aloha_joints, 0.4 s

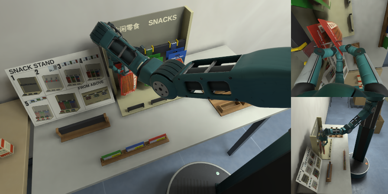R joints 31 49 58 -39 -93 -110, 532 -348 223, 3 -3 -100, 29 96 -2, 0, tips 0 -6 150, 8 5 151, -5 3 150. Torso joints 762. Base. Camera 329 202 765, 11 -61 -79, -99 -14 -3
[0.533, 0.849, 1.019, -0.682, -1.616, -1.919, 0.00, 0.000, -0.006, 0.150, 0.008, 0.005, 0.151, -0.005, 0.003, 0.150, 0.762, 0.000, 0.000, 0.000]

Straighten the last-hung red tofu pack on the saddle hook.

[0.533, 0.852, 1.021, -0.683, -1.621, -1.923, 0.21, 0.000, 0.017, 0.133, -0.024, -0.014, 0.121, 0.025, -0.014, 0.122, 0.761, 0.000, 0.000, 0.000]
